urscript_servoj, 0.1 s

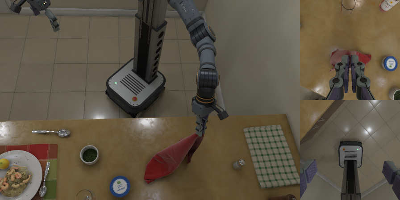R joints 106 -23 11 7 -115 25, 607 28 527, 0 0 -100, 0 -100 0, 106. L joints 40 68 63 41 -90 48, 489 742 400, 30 38 -87, 95 -25 21, 2. Torso joints 929. Camera 918 759 1295, -39 -24 -89, -66 75 8
servoj([1.8484, -0.3988, 0.1903, 0.1172, -2.0144, 0.4349]) # right
rq_move(0) # right
servoj([0.7023, 1.1843, 1.1047, 0.7103, -1.5631, 0.8359]) # left
rq_move(250) # left
set_torso([0.929])

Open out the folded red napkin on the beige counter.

servoj([0.7931, 1.1665, 1.0886, 0.6398, -1.5342, 0.5983]) # left
rq_move(245) # left
